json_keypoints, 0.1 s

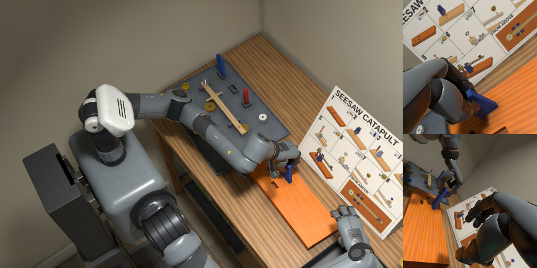R 521 -390 152, 21 45 -87, 37 79 50, 49, tips 17 14 124, 27 80 125, 6 80 124, -16 81 121. L 534 -127 111, 0 0 -100, -100 4 0, 6, tips 17 -35 123, 24 -57 124, 6 -56 124, -14 -43 57. Camera -1 -751 1562, 21 52 -83, 85 -52 -11
{"right": {"points": [496.1, -444.8, 255.8, 508.1, -417.5, 134.5, 533.6, -363.0, 169.1], "thumb": [16.9, 13.8, 123.8], "index": [26.5, 79.7, 124.9], "middle": [5.6, 79.7, 124.5], "ring": [-15.6, 80.7, 121.2]}, "left": {"points": [533.9, -127.1, 231.2, 520.8, -126.5, 111.2, 546.4, -127.5, 111.2], "thumb": [17.1, -34.6, 122.7], "index": [24.4, -57.0, 124.4], "middle": [5.6, -56.4, 124.0], "ring": [-13.6, -43.0, 56.6]}}

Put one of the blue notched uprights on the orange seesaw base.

{"right": {"points": [496.0, -444.7, 255.8, 508.0, -417.6, 134.4, 533.6, -362.8, 169.2], "thumb": [17.0, 13.5, 123.8], "index": [26.6, 79.4, 124.9], "middle": [5.6, 79.6, 124.7], "ring": [-16.0, 80.7, 121.2]}, "left": {"points": [534.1, -127.2, 228.0, 523.8, -126.8, 108.1, 543.8, -127.6, 108.0], "thumb": [21.9, -65.7, 108.6], "index": [22.4, -38.9, 116.3], "middle": [5.6, -42.1, 116.0], "ring": [-13.5, -43.1, 56.6]}}
